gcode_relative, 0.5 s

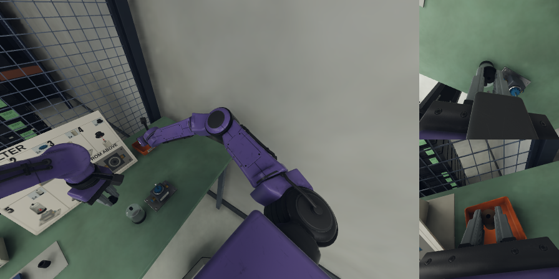R 787 -149 72, 82 10 -56, 13 -99 1, 22. L 484 65 143, 0 0 -100, 56 -83 0, 20. Base. Camera 113 -54 612, 54 -47 -69, -66 -75 0

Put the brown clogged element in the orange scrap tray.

T1 G91 G1 X0.1 Y0.5 Z-8.6 A0.0 B0.0 C0.0 S14.7
T2 G91 G1 X0.0 Y0.0 Z0.0 A0.0 B0.0 C0.0 S11.4
